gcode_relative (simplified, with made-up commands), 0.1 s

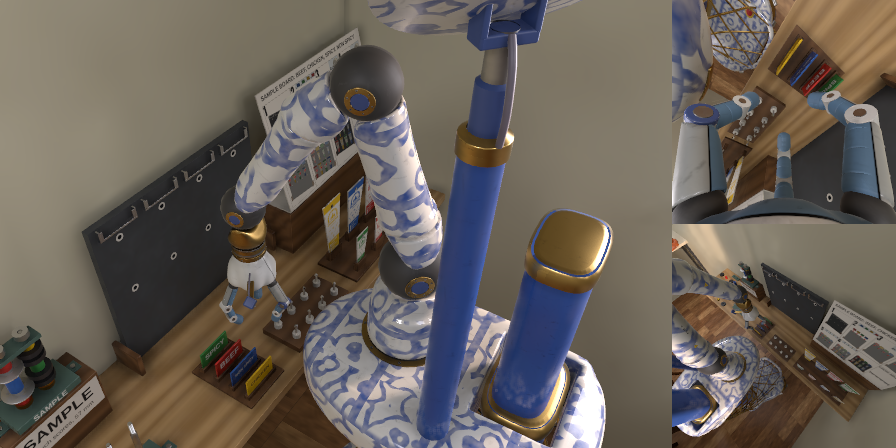R 331 85 191, 0 -1 -100, 100 9 0, 62, tips 0 -40 147, 34 19 147, -33 19 147. Base. Camera -204 691 1088, 39 -65 -65, -86 -51 0

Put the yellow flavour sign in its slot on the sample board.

G91 G1 X-2.5 Y9.6 Z-17.0 A0.0 B0.0 C-2.0 S52.8
M100 (thumb) 0.0 1.1 -0.2
M100 (index) -1.2 0.2 -0.1
